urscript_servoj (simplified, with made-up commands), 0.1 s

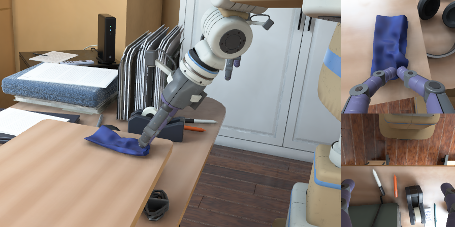R joints 121 4 -105 104 -70 25 100, 339 -72 951, 0 0 -100, 0 100 0, 126, tips 0 -74 146, 0 74 147. L joints 124 69 -123 129 -63 -18 -128, 413 379 915, 50 -2 -87, -6 -100 0, 0, tips 0 6 148, 0 -10 148. Torso joints 450. Camera 192 1032 1222, 25 -90 -35, -95 -29 7
right: servoj([2.1162, 0.0659, -1.8320, 1.8092, -1.2280, 0.4415, 1.7536])
right: rq_move(0)
right: set_thumb([0.000, -0.074, 0.146])
right: set_index([0.000, 0.074, 0.147])
left: servoj([2.1560, 1.2079, -2.1423, 2.2565, -1.1062, -0.3149, -2.2280])
left: rq_move(255)
left: set_thumb([0.000, 0.006, 0.148])
left: set_index([0.000, -0.010, 0.148])
set_torso([0.450])

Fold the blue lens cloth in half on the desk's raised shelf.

left: servoj([2.1657, 1.2101, -2.1376, 2.2559, -1.1163, -0.3037, -2.2273])
left: set_thumb([0.000, -0.003, 0.144])
left: set_index([0.000, 0.001, 0.143])
